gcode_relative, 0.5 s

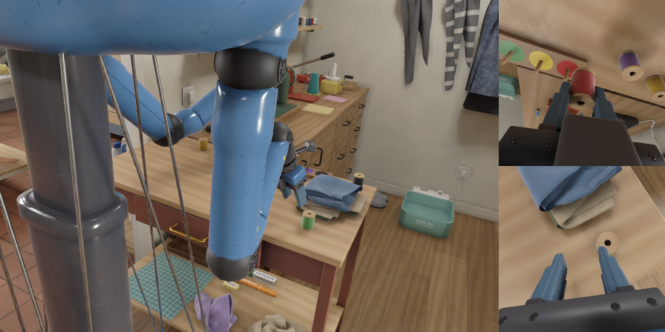R 412 -212 908, 42 -16 -89, -36 -93 0, 46. L 705 121 934, 37 7 -93, -18 98 0, 35. Base. Camera -482 -503 1419, 82 40 -42, 47 -88 7

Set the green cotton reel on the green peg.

T1 G91 G1 X-9.1 Y-38.4 Z-4.1 A1.5 B3.7 C-0.9 S45.9
T2 G91 G1 X11.6 Y-19.0 Z0.9 A0.2 B0.2 C-2.1 S29.3
